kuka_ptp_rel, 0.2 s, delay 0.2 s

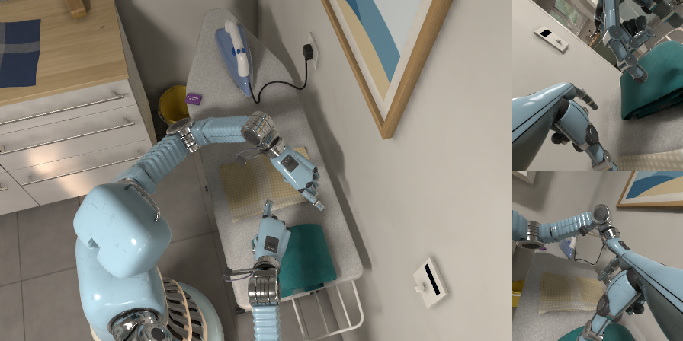R joints 56 53 -28 133 75 -56 28, 424 55 1020, -10 34 -94, 51 82 24, 72, tips 16 23 126, 16 155 127, 7 69 81, -9 63 71, -21 61 63. L joints 50 53 -8 108 80 -78 -24, 571 131 999, 23 6 -97, -45 89 -5, 73, tips 16 -23 126, 16 -156 127, 7 -69 81, -10 -63 71, -21 -61 63. Torso joints 310. Camera 289 -427 2337, 11 44 -89, 97 -26 -1

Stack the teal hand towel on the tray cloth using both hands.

R: PTP_REL {A1 -3.55, A2 2.84, A3 3.34, A4 0.95, A5 -0.74, A6 0.41, A7 4.42}
R: GRIP(72.5)
L: PTP_REL {A1 -2.59, A2 -0.29, A3 1.54, A4 3.34, A5 -2.53, A6 1.26, A7 9.25}
L: GRIP(73.8)
